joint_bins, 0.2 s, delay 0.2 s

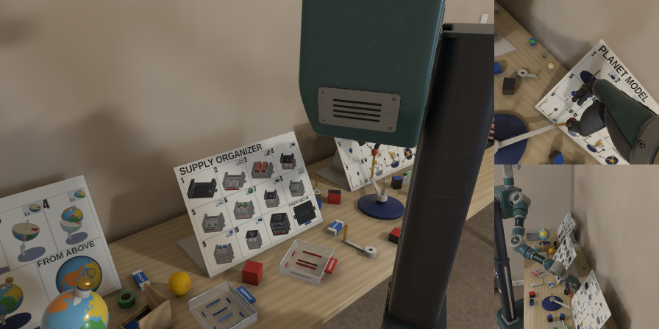R joints -42 38 62 61 88 -56 -63, 94 -710 172, -1 -1 -100, 94 -33 -1, 38, tips 15 20 125, 24 73 125, 6 73 125, -10 40 66, -22 39 59. Torso joints 904. Base. Camera -46 606 709, 38 -81 -44, -91 -42 -2

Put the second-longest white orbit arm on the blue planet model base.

128 133 114 144 128 126 124 100 128 128 128 128 128 128 128 128 128 128 128 128 128 128 128 130 128 128 128
